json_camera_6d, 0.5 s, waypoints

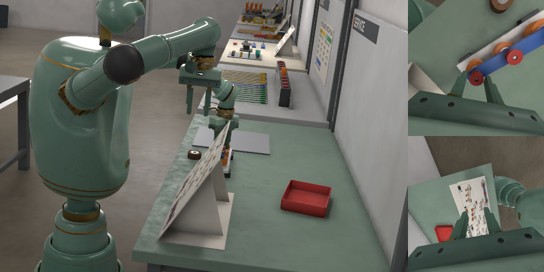R -17 -70 1546, -9 95 29, -99 -12 9, 36. L 67 40 2129, -9 95 30, 78 -12 62, 39. Base. Camera 769, 9 -95 -30
{"right": {"position": [-0.017, -0.070, 1.546], "rotation": [-0.119, 0.284, -0.952, -0.989, -0.120, 0.088], "gripper": 0.036}, "left": {"position": [0.067, 0.040, 2.129], "rotation": [-0.625, -0.284, 0.727, 0.776, -0.124, 0.618], "gripper": 0.039}, "base": [0.000, 0.000, 0.000]}

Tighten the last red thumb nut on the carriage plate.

{"right": {"position": [-0.018, -0.071, 1.545], "rotation": [-0.119, 0.283, -0.952, -0.988, -0.132, 0.084], "gripper": 0.036}, "left": {"position": [0.067, 0.040, 2.128], "rotation": [-0.959, -0.001, -0.284, -0.269, -0.312, 0.911], "gripper": 0.039}, "base": [0.000, 0.000, 0.000]}
